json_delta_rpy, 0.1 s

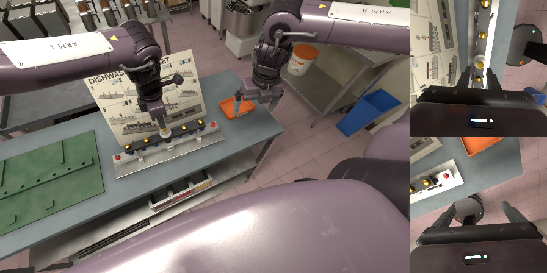R 419 -331 1022, -1 0 -100, -26 -97 0, 110. L 523 -31 990, 0 0 -100, -100 1 0, 36. Base. Camera 120 -29 1478, 49 -21 -85, -39 -92 0

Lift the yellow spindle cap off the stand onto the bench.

{"left": {"position": {"x": -0.7, "y": 0.0, "z": -4.8}}}
